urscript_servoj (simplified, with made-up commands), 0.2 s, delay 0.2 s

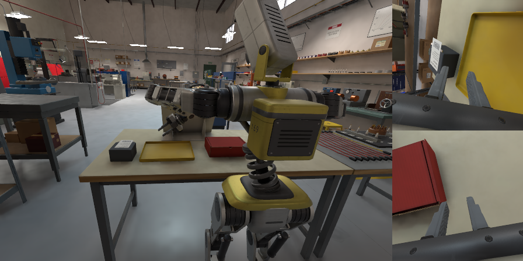R joints 76 56 -89 135 53 -84 81, 383 -177 147, 41 0 -91, 1 -100 0, 33. L joints 91 45 -117 91 55 -104 49, 468 420 137, -1 80 -60, 1 -60 -80, 33. Torso joints 442. Base. Camera -512 311 485, 94 -10 -32, -9 -99 5
right: servoj([1.3182, 0.9755, -1.5464, 2.3645, 0.9242, -1.4692, 1.4056])
right: rq_move(179)
left: servoj([1.5846, 0.7926, -2.0374, 1.5798, 0.9580, -1.8195, 0.8628])
left: rq_move(179)
set_torso([0.442])
set_base([0.000, 0.000, 0.0000])

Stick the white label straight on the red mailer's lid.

right: servoj([1.3185, 0.9748, -1.5467, 2.3641, 0.9239, -1.4701, 1.4056])
left: servoj([1.5165, 0.8424, -2.1677, 1.4008, 0.7056, -1.7536, 0.7910])
set_base([0.000, 0.000, 0.0002])
